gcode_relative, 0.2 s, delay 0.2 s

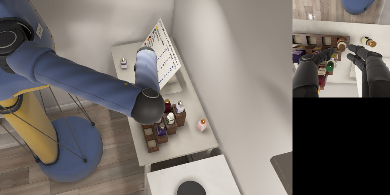R 584 -217 153, 1 0 -100, 0 100 0, 37, tips 0 -30 177, 15 29 178, -15 29 178. Base. Camera 383 -1058 1456, 14 54 -83, 97 -25 1

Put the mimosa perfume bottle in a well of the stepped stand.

G91 G1 X0.4 Y0.2 Z0.6 A0.1 B-0.1 C0.0 S36.4
